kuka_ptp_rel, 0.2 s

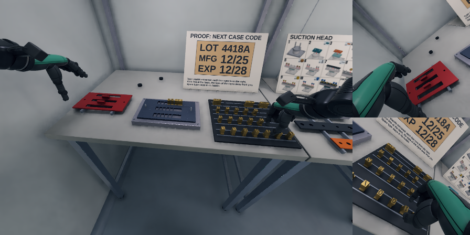R joints 29 99 -19 127 67 -58 53, 478 -355 48, 0 0 -100, 99 -15 0, 16, tips 15 25 125, 15 69 126, 6 43 74, -10 40 66, -22 39 60. L joints 86 73 -59 103 72 -59 22, 612 331 150, 24 -4 -97, -96 15 -24, 96, tips 15 12 123, 21 -106 124, 4 -106 125, -13 -107 122, -28 -104 102. Torso joints 180. Base. Camera 181 -5 373, 74 -4 -67, -5 -100 1

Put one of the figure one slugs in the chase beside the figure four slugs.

R: PTP_REL {A1 -0.02, A2 0.72, A3 -1.37, A4 -0.06, A5 -0.18, A6 1.78, A7 -0.16}
R: GRIP(15.7)
L: PTP_REL {A1 0.03, A2 -0.07, A3 -0.02, A4 -0.01, A5 -0.06, A6 -0.05, A7 0.04}
